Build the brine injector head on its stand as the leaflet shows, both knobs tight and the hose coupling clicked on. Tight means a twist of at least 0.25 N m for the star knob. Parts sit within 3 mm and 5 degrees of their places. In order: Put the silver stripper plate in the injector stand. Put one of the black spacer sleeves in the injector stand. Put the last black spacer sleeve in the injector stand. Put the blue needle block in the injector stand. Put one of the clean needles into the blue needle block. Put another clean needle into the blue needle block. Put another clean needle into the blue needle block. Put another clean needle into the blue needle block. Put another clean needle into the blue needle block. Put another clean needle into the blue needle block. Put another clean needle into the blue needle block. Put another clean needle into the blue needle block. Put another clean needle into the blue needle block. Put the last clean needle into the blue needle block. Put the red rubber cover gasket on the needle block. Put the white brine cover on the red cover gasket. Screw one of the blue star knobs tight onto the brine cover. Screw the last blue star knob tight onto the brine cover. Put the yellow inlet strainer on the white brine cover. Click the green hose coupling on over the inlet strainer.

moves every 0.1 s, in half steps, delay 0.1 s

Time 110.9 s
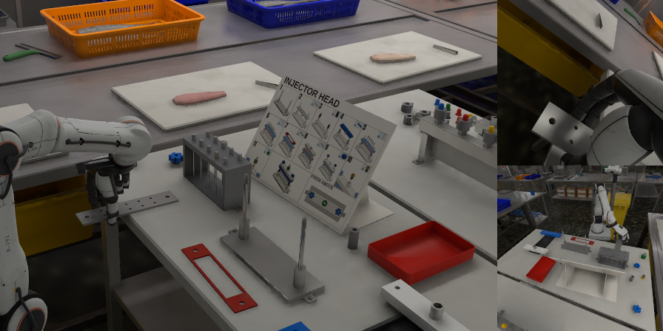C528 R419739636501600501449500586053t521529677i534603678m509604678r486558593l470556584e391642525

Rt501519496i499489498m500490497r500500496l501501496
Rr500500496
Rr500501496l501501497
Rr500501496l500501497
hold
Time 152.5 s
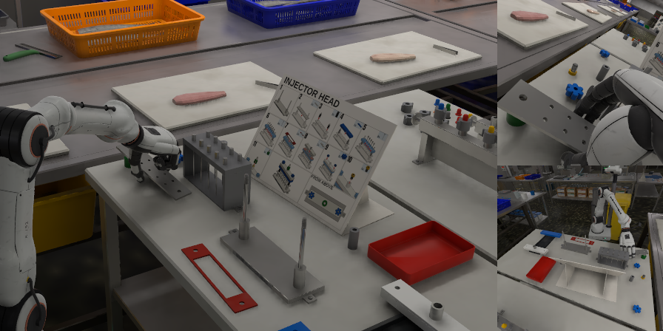C528 R441735684493596525573488567051t522531677i534603679m509603678r486557593l470555585e398645547

R501500497497494503500
R501500497497494503500
R501500497497496503500
R500500496497496503500
hold
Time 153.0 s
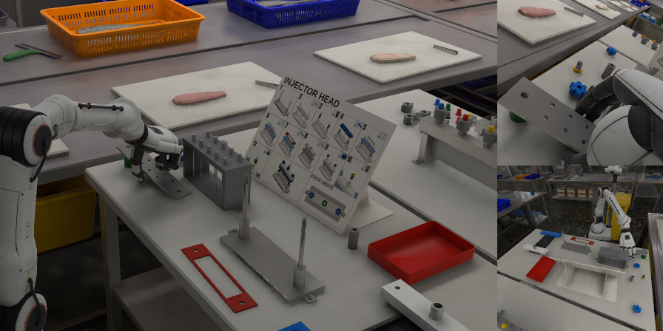C528 R441735684489597521571493570052t522530677i534603679m509603678r486557593l470555585e399645549

Rt499498500
hold
hold
R501498497
R503500497
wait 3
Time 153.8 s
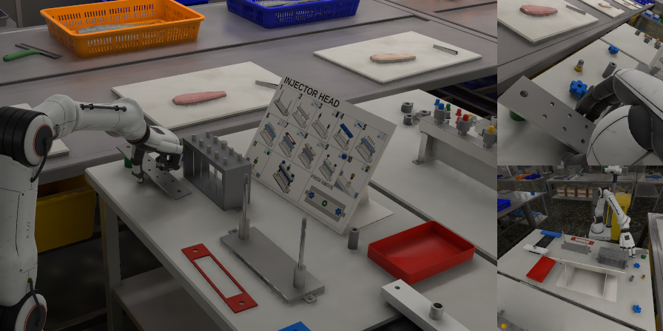C528 R441735683487597521570494571053t522529677i534603679m509603678r486557593l470555585e399646549

Rt499501500i500497500m500499500
Rt500506499i499495499m500497499r500500499l500501498
Rt500512498i499493498m500494498r500500496l500500496
Rt501520496i499490497m500491497l501500496
Rt501517496i499491498m500492498r500500496l501501496
R501496497t501509499i500495500r500500496l501501496
Rt500500501i500498501m500501502r500500496
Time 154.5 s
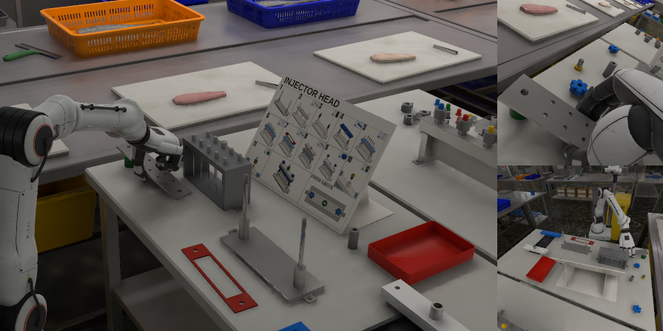C528 R441736683488597520570494571031t522542674i533595676m509594675r486557589l470556581e399646549

Ri500496500r500501496l500501497
Rt500499500i500497499r500501496l500501497
Rt501501500i500495499m500499500r500501496l500501497
Rt501500500i500496500m500499500r499501497
Rt501502500r499502499
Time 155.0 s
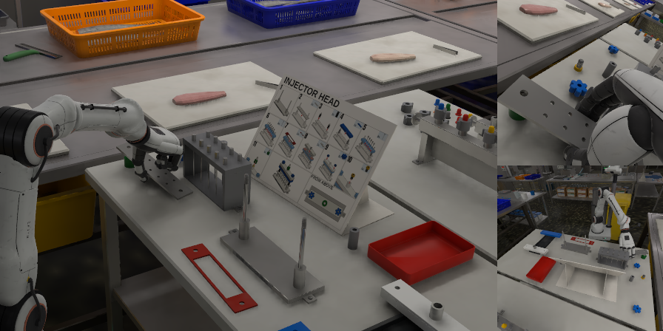C528 R442736683488597520570494571034t521540675i534596677m509595677r486558583l470558575e399646549

Rt501505499i499495499m500498499l500501500
Rt501507499i499494498r500502499l500501499
Rt501512498i499491498m500496499
Rt502513497i499491498m500496499r500501498
Rl500500499
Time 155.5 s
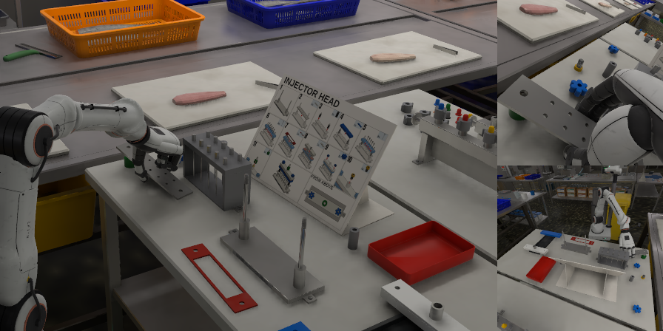C528 R441736683487597520570494571031t522541676i534595678m509591676r486561581l469559574e399646549

Ri499490498m500497499
Rt501510498m500498500r500501499l500501499
Rt501509498m500499500
Rt501508498i499492498
Rt501507499m499500500
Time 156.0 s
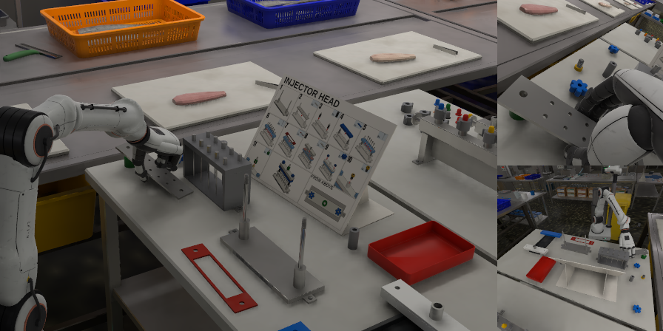C528 R441736683488597520570494571030t522542675i534595678m509590676r486561580l468560572e399646549

R501494497t501506499i499493499
Rm500501500
Rt502506499
Rt502505499
Ri499493498
Rt501504499
hold
Rt502505499
Rt502508499i499493499m500499500
hold
Rt502509499
Rt502507499
R499494496t502506499
R499492496t502504499i499494498m500501500
R501488497t502503499l501499500
R501486497t502503500i499495499m500502501r500499501l501499501
